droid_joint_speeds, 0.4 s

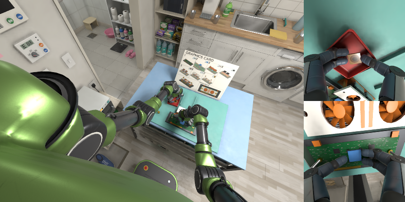R joints -20 13 75 35 -76 106, 518 -5 34, 0 -6 -100, -3 -100 6, 30, tips 0 -24 129, 12 24 131, -12 24 131. L joints -6 32 43 31 -45 129, 684 120 18, 0 0 -100, 76 -65 0, 26, tips 0 22 130, 12 -20 130, -12 -21 131. Torso joints 785. Base. Camera 96 32 917, 47 24 -85, 46 -89 0

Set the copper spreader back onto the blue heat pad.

[0.00, -0.01, 0.08, -0.01, -0.06, 0.04, 0.76, 0.000, 0.000, 0.000, 0.000, 0.000, 0.000, 0.000, 0.000, 0.000, 0.00, -0.09, 0.33, -0.11, -0.21, 0.17, 0.79, 0.000, 0.000, 0.000, 0.000, -0.002, 0.000, 0.000, 0.000, 0.000, 0.000, 0.000, 0.000, 0.000]
